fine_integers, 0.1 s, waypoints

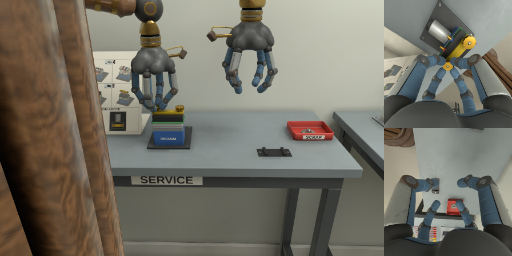R 607 -457 201, 0 0 -100, 68 -73 0, 70, tips 0 -45 179, 44 0 179, 0 45 179, -45 0 179. L 646 -177 138, 0 0 -100, -27 -96 0, 22, tips 0 21 178, 21 0 178, 0 -21 178, -20 0 178. Base. Camera -231 -221 465, 90 -7 -43, -9 -100 -2
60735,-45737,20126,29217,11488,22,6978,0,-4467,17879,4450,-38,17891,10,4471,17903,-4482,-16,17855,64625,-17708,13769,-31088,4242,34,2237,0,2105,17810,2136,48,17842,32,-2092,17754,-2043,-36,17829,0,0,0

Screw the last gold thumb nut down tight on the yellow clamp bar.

60744,-45790,20102,29209,11419,-2,6950,0,-4477,17878,4385,-47,17873,-15,4449,17915,-4446,60,17857,64659,-17664,13909,-30930,5534,-57,737,0,909,17166,93,-45,16697,40,-431,16789,-104,54,16694,-8,-40,-2
